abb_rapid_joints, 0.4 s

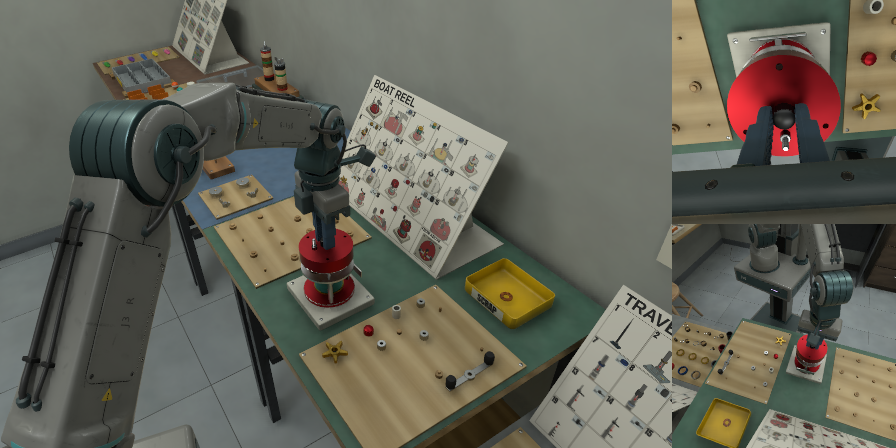R joints -56 40 -12 78 9 64 31, 455 445 145, -1 -1 -100, 20 -98 1, 19. Torso joints 481. Camera 266 -257 731, 23 76 -61, 94 -33 -5
MoveAbsJ [-56.2,39.6,-12.4,78.3,8.8,63.5,31.0], vmax, fine, tool0;
g_MoveTo 18.7;
Set_torso [480.6];

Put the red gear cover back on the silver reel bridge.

MoveAbsJ [-57.1,40.7,-13.7,79.5,10.1,61.5,30.1], vmax, fine, tool0;
g_MoveTo 0.0;
